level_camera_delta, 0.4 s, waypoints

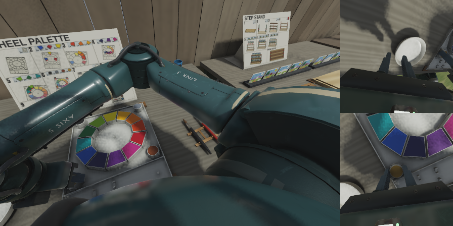R -260 359 104, -4 96 26, 99 0 14, 35. L -480 323 2, 27 96 11, 88 -29 37, 30. Base. Head -39 46. Camera 389, 0 72 70, 100 0 0

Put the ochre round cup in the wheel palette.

R500502500500500500514 L500500500 B500500500 E501500
